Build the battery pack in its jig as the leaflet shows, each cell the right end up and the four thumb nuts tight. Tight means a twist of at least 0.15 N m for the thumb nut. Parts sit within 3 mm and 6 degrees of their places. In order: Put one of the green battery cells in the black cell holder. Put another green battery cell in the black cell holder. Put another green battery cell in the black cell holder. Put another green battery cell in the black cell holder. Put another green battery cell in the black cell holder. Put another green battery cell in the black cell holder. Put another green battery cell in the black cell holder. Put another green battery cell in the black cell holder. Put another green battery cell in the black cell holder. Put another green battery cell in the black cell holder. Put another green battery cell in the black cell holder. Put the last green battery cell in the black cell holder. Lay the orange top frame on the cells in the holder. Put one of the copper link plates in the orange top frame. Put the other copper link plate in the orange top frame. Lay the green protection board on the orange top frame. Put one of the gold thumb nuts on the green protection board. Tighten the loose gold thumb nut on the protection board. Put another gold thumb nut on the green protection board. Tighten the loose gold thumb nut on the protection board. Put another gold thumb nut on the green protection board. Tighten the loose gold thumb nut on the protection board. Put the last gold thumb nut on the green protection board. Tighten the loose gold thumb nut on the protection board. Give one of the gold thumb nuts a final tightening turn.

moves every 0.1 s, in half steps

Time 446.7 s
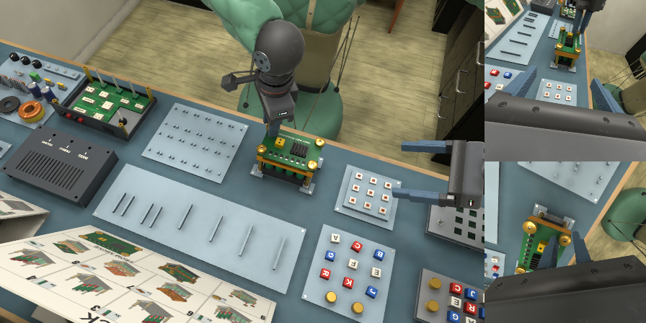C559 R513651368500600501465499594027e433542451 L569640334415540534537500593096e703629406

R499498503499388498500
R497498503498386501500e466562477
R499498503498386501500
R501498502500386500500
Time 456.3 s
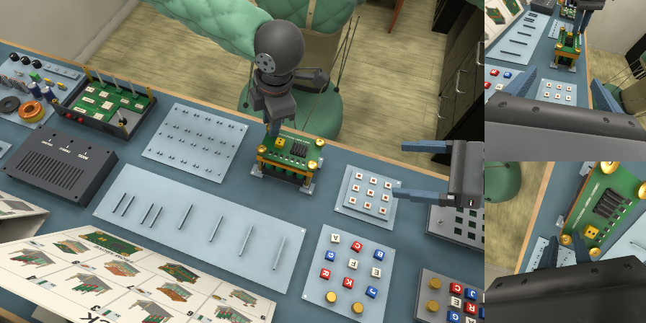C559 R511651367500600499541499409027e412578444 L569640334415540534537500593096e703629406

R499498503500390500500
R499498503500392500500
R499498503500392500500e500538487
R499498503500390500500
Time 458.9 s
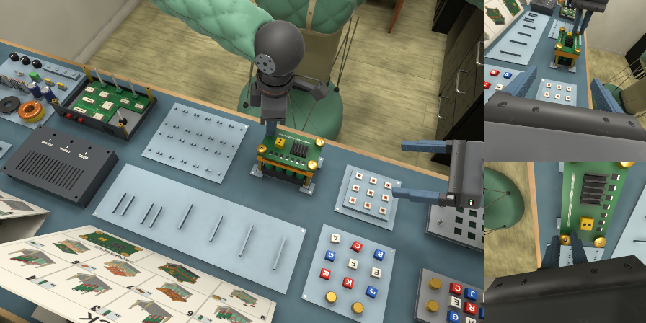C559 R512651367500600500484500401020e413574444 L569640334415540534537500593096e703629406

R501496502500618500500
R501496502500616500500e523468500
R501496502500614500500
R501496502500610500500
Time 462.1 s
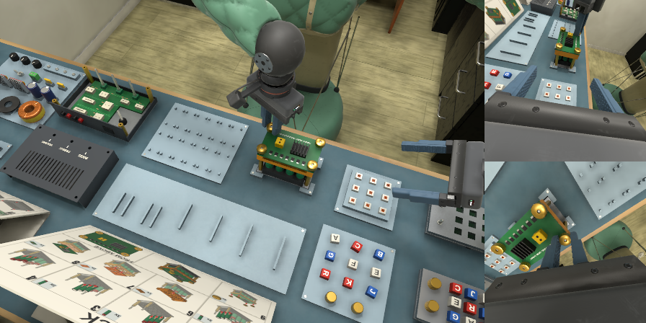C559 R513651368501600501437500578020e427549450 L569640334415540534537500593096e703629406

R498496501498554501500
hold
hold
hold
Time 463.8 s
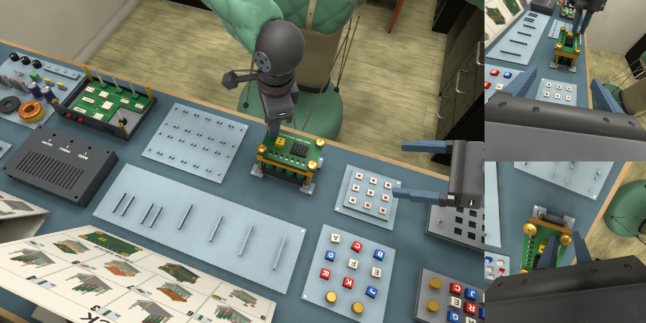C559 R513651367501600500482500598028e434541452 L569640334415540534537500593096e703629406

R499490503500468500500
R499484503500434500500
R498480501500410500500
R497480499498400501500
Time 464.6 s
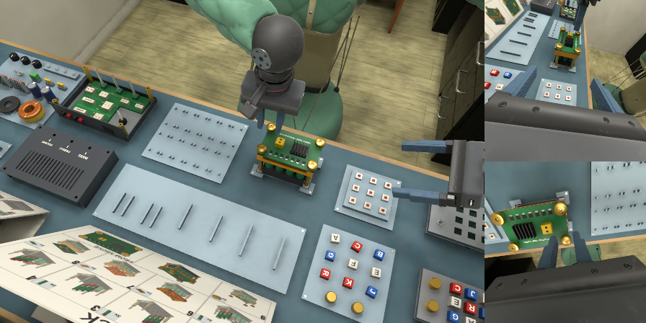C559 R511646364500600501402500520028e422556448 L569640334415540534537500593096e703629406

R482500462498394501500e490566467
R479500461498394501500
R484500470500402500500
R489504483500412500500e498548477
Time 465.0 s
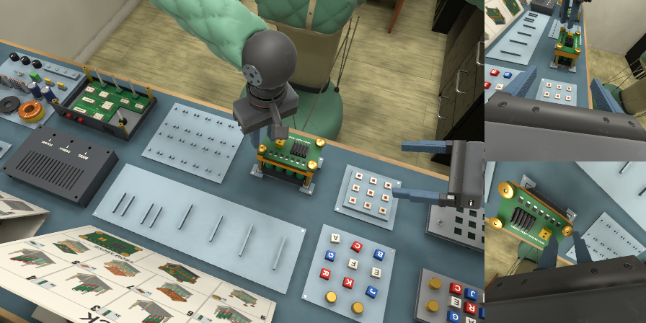C559 R507647356499600500415500448028e418568444 L569640334415540534537500593096e704629406

R495506493499442498500
R496504495
R499502496498496501500
hold
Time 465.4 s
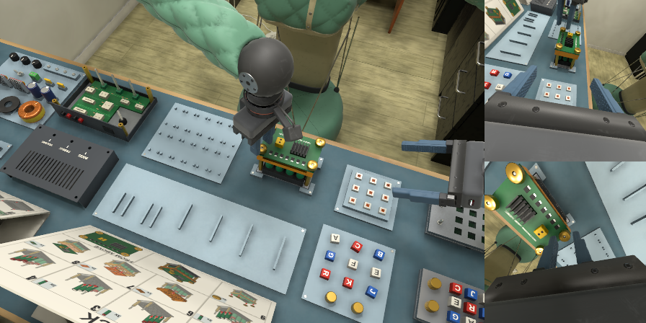C559 R506648354500600500431500428028e418571442 L569640334415540534537500593096e704629406

R499498503500500500500
hold
hold
R501498504
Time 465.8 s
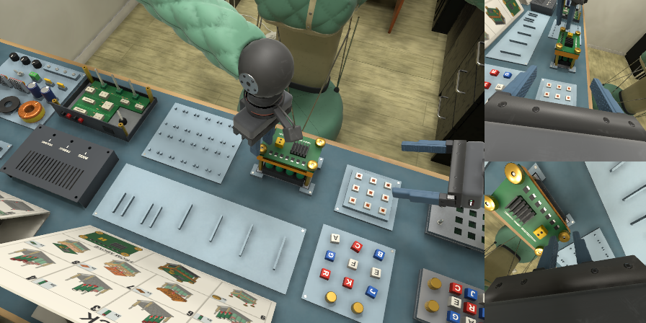C559 R506648354500600500431500428028e418571442 L569640334415540534537500593096e703629406

R501502504
R501506502
R498508501
R499508503
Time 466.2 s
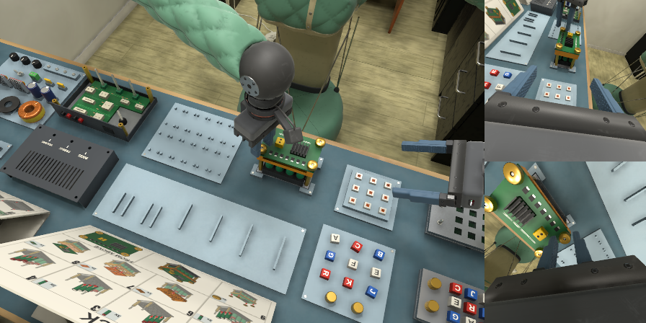C559 R506650354500600500431500428028e418572442 L569640334415540534537500593096e704629406

R499506503
hold
hold
R499496503500500500472
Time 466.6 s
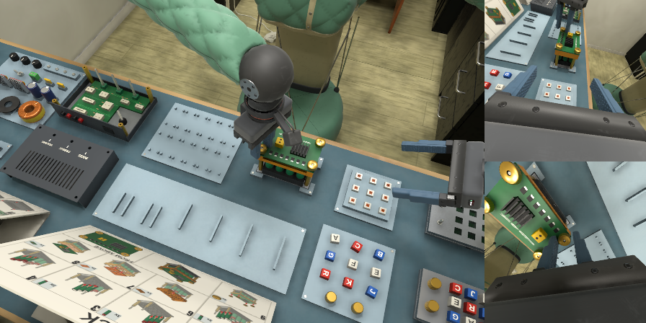C559 R506651354500600500431500428028e418573442 L569640334415540534537500593096e704629406

hold
hold
R499498503
hold
hold
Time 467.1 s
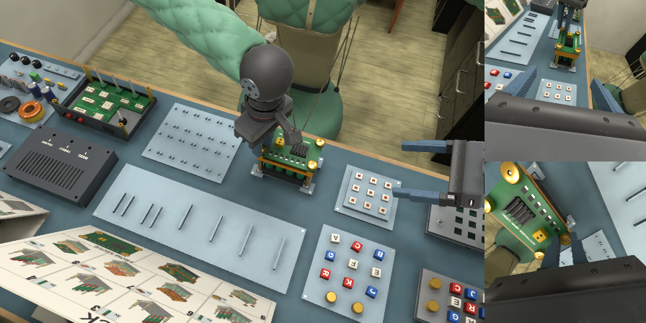C559 R506651354500600500431500428020e418573442 L569640334415540534537500593096e703629406

R498498501500530500500
R498498501500556500500
R498498501498548501500
hold
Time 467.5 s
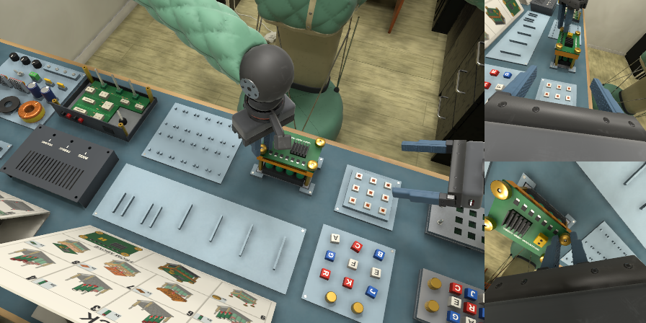C559 R507651354500600500415500448020e419571442 L569640334415540534537500593096e703629406

hold
R498498501500502500500
R498498501500506500500
R499498503500532500500e516494492
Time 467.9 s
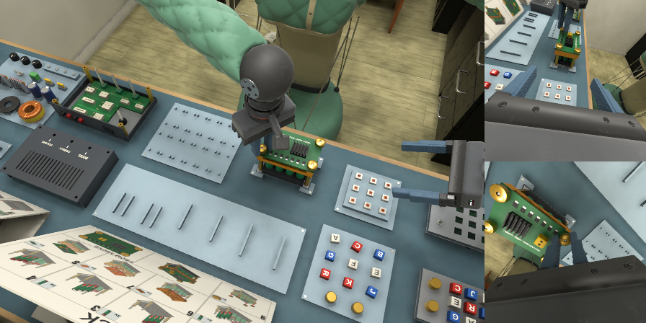C559 R506651354500600500413500450020e419571442 L569640334415540534537500593096e703629406

R499498503500556500500
R499498503500546500500
hold
hold
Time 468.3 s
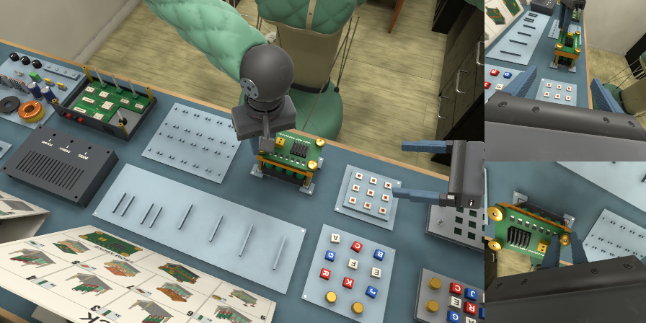C559 R507651354500600501403500475020e420567443 L569640334415540534537500593096e703629406

hold
R499498503500532500500
R499498503500558500500
R499498503500548500500
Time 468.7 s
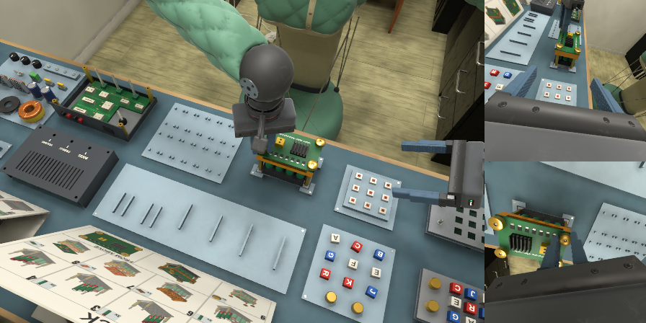C559 R507651354500600501400500495020e421566443 L569640334415540534537500593096e703629406

hold
hold
R499498503500502500500
R499498503500508500500
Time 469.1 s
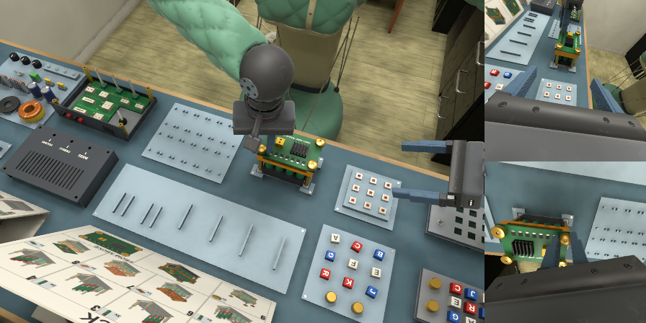C559 R507651354500600501400500503020e421565443 L569640334415540534537500593096e703629406

R499498503500532500500e518494491
R499498503500556500500
R499498503500546500500
hold
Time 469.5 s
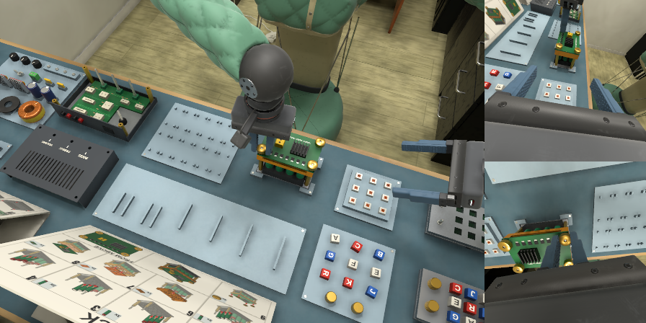C559 R507651354500600501404500529020e423561444 L569640334415540534537500593096e703629406

hold
hold
R499498503500532500500
R501498502500558500500
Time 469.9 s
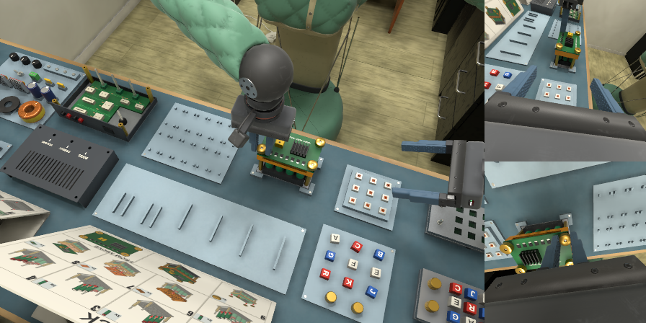C559 R507651354501600501407500538020e424561444 L569640334415540534537500593096e703629406

R501498502500546500500
R501498502500520500500
R501498502500506500500
hold
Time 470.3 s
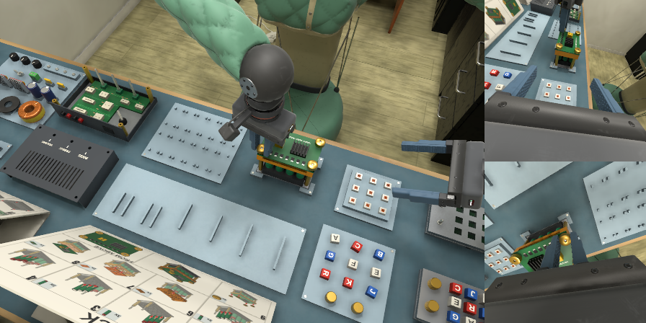C559 R507651354500600501417500555020e425558444 L569640334415540534537500593096e703629406

hold
R501498502500532500500
R499498503500558500500
R501498502500548500500
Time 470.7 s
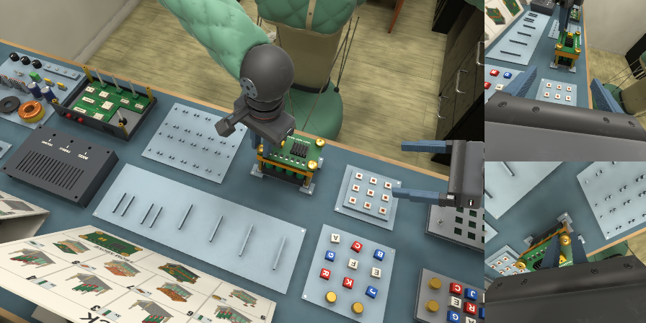C559 R507651354500600501429500571020e427556445 L569640334415540534537500593096e703629406

hold
hold
hold
R501498502497532499500e518492491
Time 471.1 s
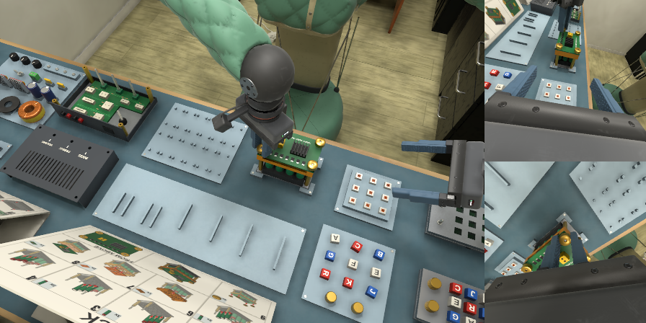C559 R507651354500600501436499577020e428555445 L569640334415540534537500593096e703629406

R501498502499558498500
R501498502500546500500
R500498500500520500500
R498498501
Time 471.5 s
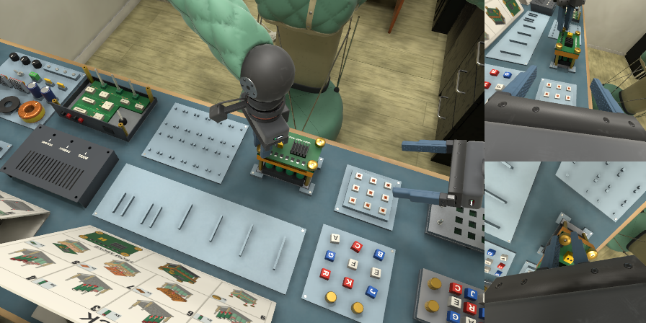C559 R507651354500600501459499591021e431551446 L569640334415540534537500593096e703629406

hold
R498498501498500501514
R498498501498500501506
hold
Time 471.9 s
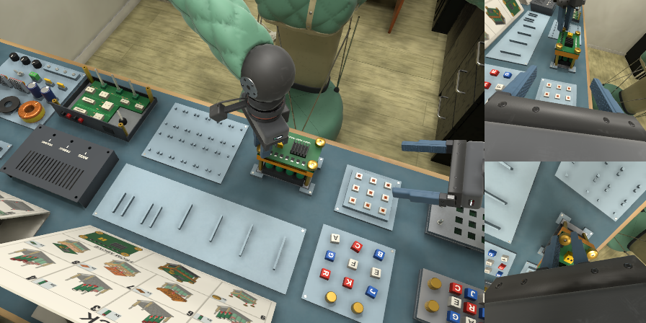C559 R507651354500600501460499592031e431551446 L569640334415540534537500593096e703629406

hold
hold
hold
hold
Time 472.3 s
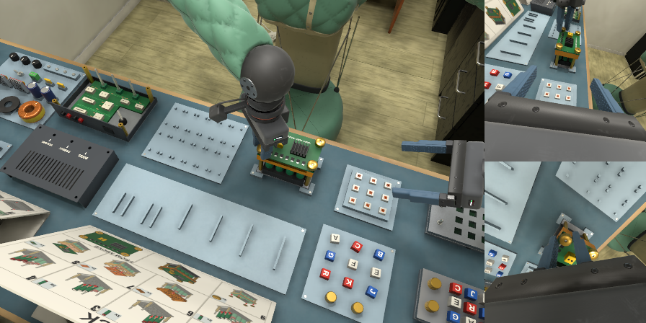C559 R507651354500600500460500592027e431551446 L569640334415540534537500593096e704629406

hold
hold
R499488503500472500500
R499480503500442500500
R498474501499422498500
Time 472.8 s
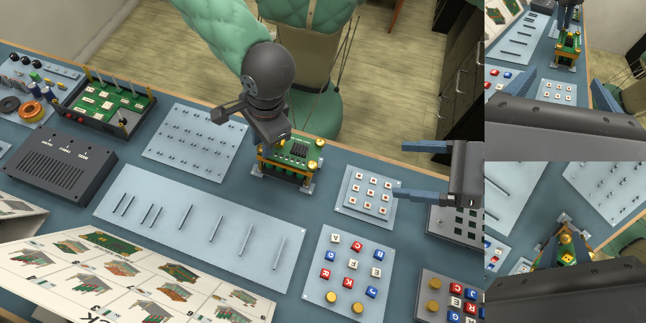C559 R507649354500600500443500582027e429553446 L569640334415540534537500593096e703629406

R499474503500414500500
R510474505500404500500e491538482
R526478507500398500503
R543486507500396500500
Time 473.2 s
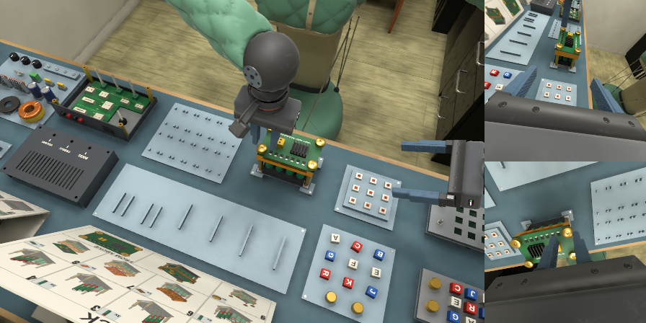C559 R509645354500600501404500529027e425559444 L569640334415540534537500593096e704629406

R551494506500392500500e516546462
R560500507500388500496
R563498509498388501500
R566498510499392498500e531544458
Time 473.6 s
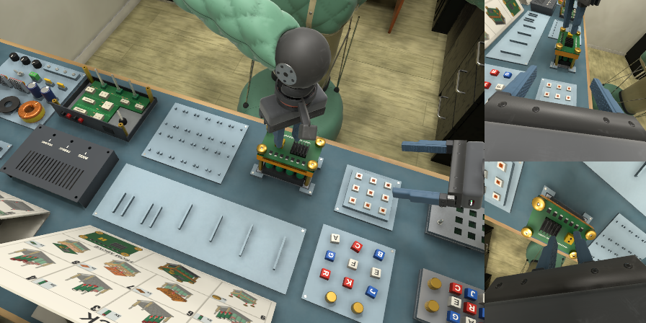C559 R521645355499600500412499453029e428566438 L569640334415540534537500593096e703629406

R562496511499396498500
R553496510500402500500
R548500510498406501500
R537506508500418500500
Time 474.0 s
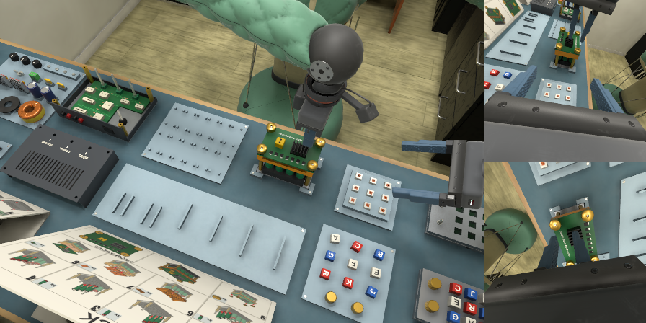C559 R532645357499600500465499406026e432573433 L569640334415540534537500593096e703629406

R526512505500432500500
R517514504499460498500
R512510504499484498500e516516485
R506506504
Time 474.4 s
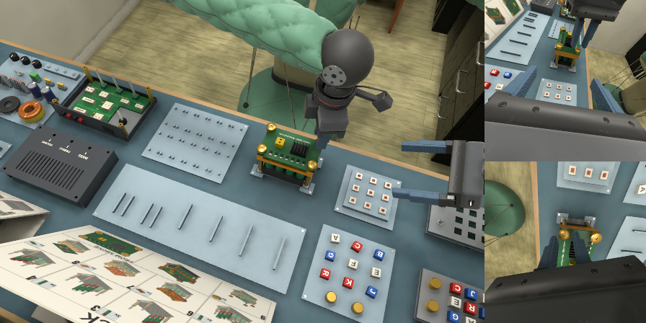C559 R537648357500600499497499400026e434577430 L569640334415540534537500593096e703629406

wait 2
R499496503
hold
R499500503
R500504504
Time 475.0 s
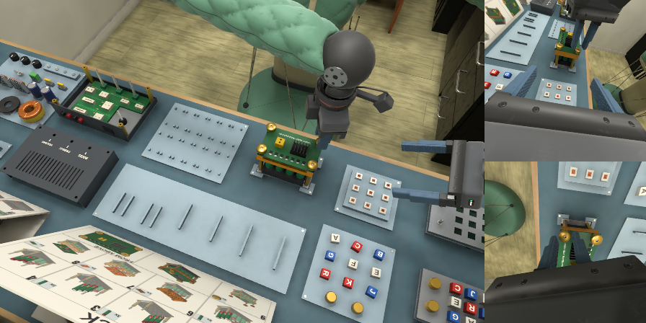C559 R537648357500600499497499400026e434577430 L569640334415540534537500593096e703629406

R501508504
R501508502
R499508503
R499506503
